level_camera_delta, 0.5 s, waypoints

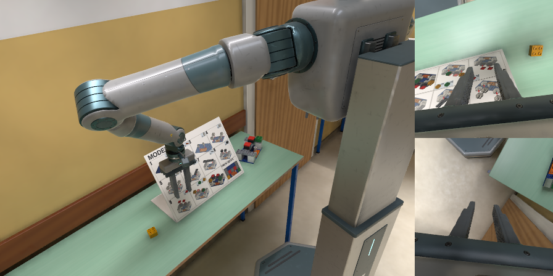R 466 647 1206, 0 100 0, -90 0 44, 39. L -159 731 811, 1 100 0, -79 1 -61, 45. Base. Camera 853, -4 52 85, 100 8 0

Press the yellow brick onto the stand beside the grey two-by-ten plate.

R500500500500500500499 L390548406500510501500 B500500500
